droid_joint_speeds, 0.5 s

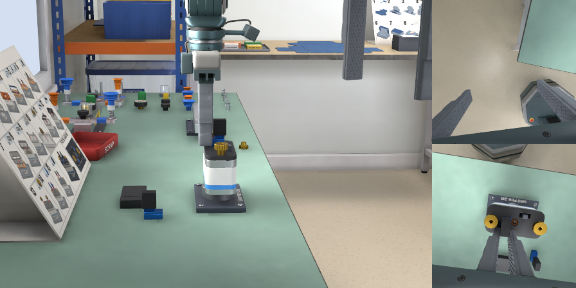R joints 95 25 -103 92 -86 79 86, 641 -102 118, 0 0 -100, 34 94 0, 16. L joints 89 52 -64 90 89 -115 37, 622 403 308, 0 0 -100, 0 -100 0, 128. Torso joints 680. Base. Camera 1125 1062 439, -39 -89 -26, -92 40 1

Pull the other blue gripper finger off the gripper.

[0.05, 0.01, 0.03, 0.01, 0.04, 0.05, -0.01, 0.93, 0.00, 0.00, 0.00, 0.00, 0.00, 0.00, 0.00, 0.00, 0.000, 0.000, 0.000, 0.000]
